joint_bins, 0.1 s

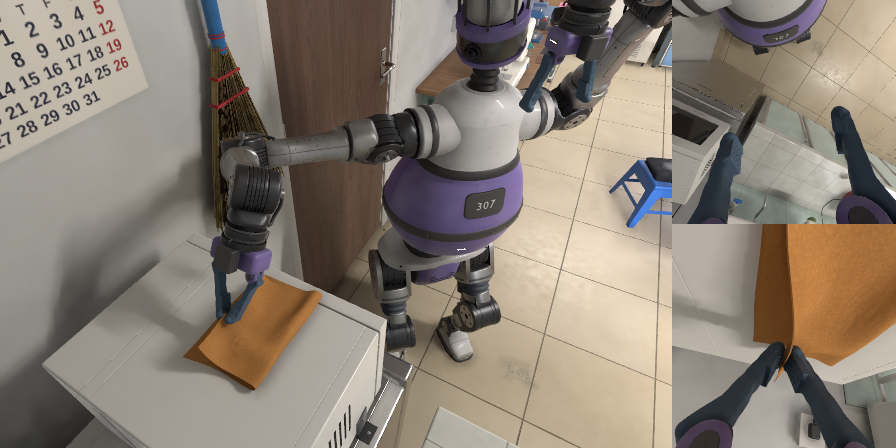R joints -27 95 51 92 -109 92 -136, 452 -657 1178, 38 -38 -84, 69 72 -1, 2. L joints 158 2 -106 70 -23 104 -113, 307 -28 1382, 0 0 -100, 0 100 0, 100. Torso joints 254. Camera 877 -572 1738, -71 16 -69, 25 97 -3

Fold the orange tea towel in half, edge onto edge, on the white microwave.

131 119 130 128 130 125 127 0 128 128 128 128 128 128 128 255 128
